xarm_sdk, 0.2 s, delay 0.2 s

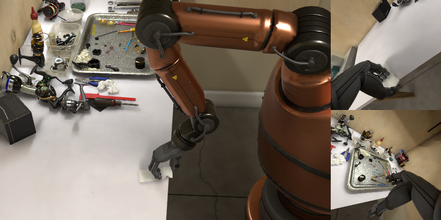R 590 65 223, 0 0 -100, 100 0 0, 81, tips 13 -10 103, 18 89 104, 3 90 105, -11 90 102. L 257 380 14, -3 -6 -100, -54 -84 7, 32, tips 13 -17 104, 18 -62 105, 4 -62 105, -11 -62 102. Camera -431 1002 1038, 56 -50 -66, -67 -74 0
right.set_servo_cartesian([590.3, 65.0, 223.4, -180.0, 0.0, 90.0])
right.set_gripper_position(850)
right.move_thumb(12.5, -10.3, 103.3)
right.move_index(17.8, 89.0, 104.3)
right.move_middle(3.3, 89.6, 105.3)
right.move_ring(-10.6, 89.9, 102.2)
left.set_servo_cartesian([257.4, 380.3, 13.9, 176.0, -0.2, -32.6])
left.set_gripper_position(342)
left.move_thumb(12.8, -16.8, 104.2)
left.move_index(17.5, -61.8, 105.2)
left.move_middle(3.5, -61.9, 105.1)
left.move_ring(-10.6, -61.7, 102.5)

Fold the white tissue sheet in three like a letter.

right.set_servo_cartesian([590.4, 65.2, 223.3, -180.0, 0.0, 90.0])
left.set_servo_cartesian([256.9, 379.7, 13.0, 176.8, -0.2, -32.6])
left.set_gripper_position(340)
left.move_thumb(12.7, -17.0, 104.6)
left.move_index(17.4, -61.6, 104.5)
left.move_middle(3.5, -61.9, 105.2)
